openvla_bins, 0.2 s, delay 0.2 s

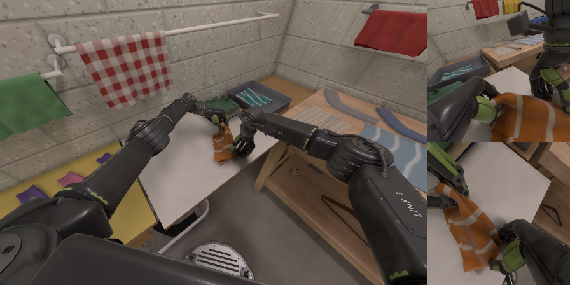R 96 46 683, -52 75 42, 64 2 77, 49, tips 15 15 124, 21 79 125, 4 79 125, -13 79 122, -28 82 110. L 53 -72 741, 38 81 45, -85 50 -18, 0, tips 17 -42 122, 20 -58 125, 4 -56 125, -12 -52 120, -28 -53 109. Base. Head 12 48. Camera 576, 0 -67 -75

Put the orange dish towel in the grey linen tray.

124 129 127 128 128 128 115 128 133 128 128 126 128 128 127 128 128 124 128 128 123 128 128 128 128 128 128 128 0 128 128 128 128 128 128 128 128 128 128 128 128 128 128 128 128 128 128 128 128
